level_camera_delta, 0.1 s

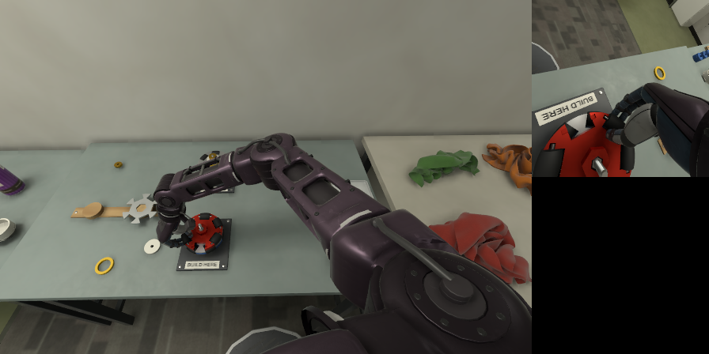R -237 616 282, 30 94 17, -82 34 -45, 20, tips 13 21 105, 20 53 106, 5 54 105, -8 36 47, -18 35 43. Base. Head -31 50. Camera 689, 0 77 64, 100 0 0

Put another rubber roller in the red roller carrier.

R501501500500500500509t500494499i500508499m500507500r500500500l500500500 B500500500
